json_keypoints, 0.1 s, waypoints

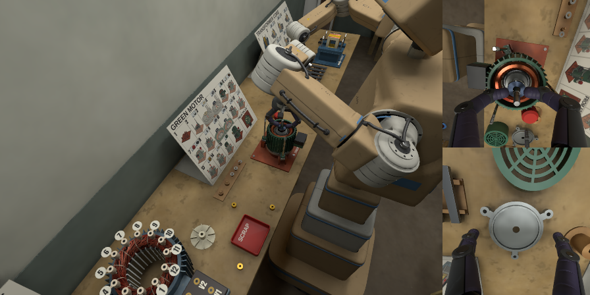R 394 -349 44, 0 0 -100, 0 100 0, 126, tips 0 -75 146, 0 74 147. L 314 -5 149, 0 0 -100, 98 17 0, 22, tips 0 20 130, 0 -19 131. Base. Camera 124 692 862, 38 -54 -76, -87 -48 -9
{"right": {"points": [394.2, -348.7, 163.5, 393.9, -421.6, 43.4, 394.2, -275.5, 43.6], "thumb": [0.0, -74.9, 146.4], "index": [0.0, 74.5, 147.0]}, "left": {"points": [313.7, -5.3, 269.2, 334.5, -1.6, 149.2, 293.1, -8.8, 149.2], "thumb": [0.0, 19.7, 129.7], "index": [0.0, -19.0, 131.1]}, "base": [0.0, 0.0, 0.000]}

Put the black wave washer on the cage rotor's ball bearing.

{"right": {"points": [392.7, -349.1, 163.3, 393.6, -421.6, 43.1, 393.1, -275.8, 43.6], "index": [0.0, 74.4, 147.0]}, "left": {"points": [313.8, -5.7, 266.9, 327.1, -2.7, 146.9, 299.5, -7.5, 147.0], "thumb": [0.0, 16.6, 128.2], "index": [0.0, -14.5, 129.4]}, "base": [0.0, 0.1, 0.000]}
